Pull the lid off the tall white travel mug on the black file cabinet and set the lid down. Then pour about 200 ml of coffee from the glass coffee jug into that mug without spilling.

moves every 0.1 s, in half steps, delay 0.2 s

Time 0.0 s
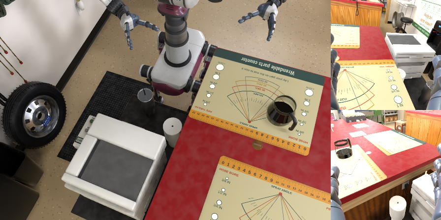C563 R445770488560507420420495440126t500425645i523574647m500574647r477574647e359717570 L575772493442507419419493558126t500576645i523426647m500426647r477426647e574699521

hold
L498502499
L492506497506504502500
L484516492513510505500e493498496
L470526488523516506500e489496496
L458536486531520508500e484494492
L450546485540524507500e477494488
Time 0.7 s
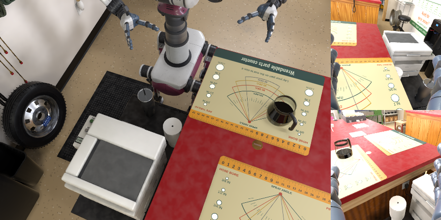C563 R445770488560507420420495440126t500425645i523574647m500574647r477574647e359716570 L572774492438511422422487561126t500576645i523426647m500426647r477426647e572699520

L443556487549528504500e472494484
L438564489558532499500e466492482
L437570493562532492500e460490480
L440576496566530480500e454490480
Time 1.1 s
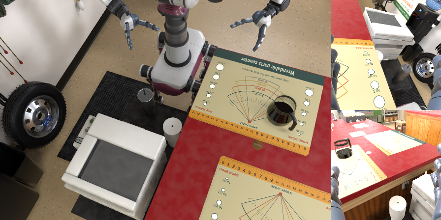C563 R445770488560507420420495440126t500425645i523574647m500574647r477574647e359716570 L561785489424529442435463567126t500576645i523426647m500426647r477426647e567698517

L446580498565528470500e450490479
L454580497560524459500e446492477
L465578490553518450500e442494478
L474574476542514440500e438496479
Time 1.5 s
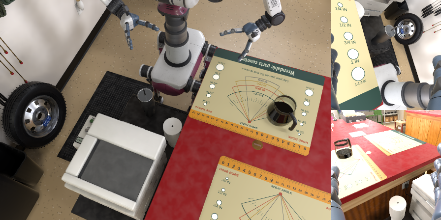C563 R445770488560507420420495440126t500425645i523574647m500574647r477574647e359716570 L548803490422560481441443557126t500576645i523426647m500426647r477426647e558696512

L476566460526510435500e436496482
L471556442511506436500e436498484
L462546426495502441500e436500484
L446532412480500449500e439500487
